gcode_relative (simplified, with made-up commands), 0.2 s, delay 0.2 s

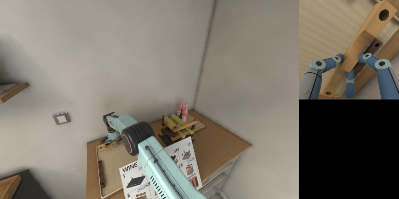R 702 138 78, 14 0 -99, 99 2 14, 29, tips 0 -20 149, 20 14 148, -19 14 148. Base. Camera 50 170 743, 80 -41 -44, -45 -89 0

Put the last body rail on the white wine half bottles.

G91 G1 X0.0 Y0.0 Z0.0 A0.0 B0.0 C0.0 S14.6
M100 (base) -0.9 -24.6 -0.1
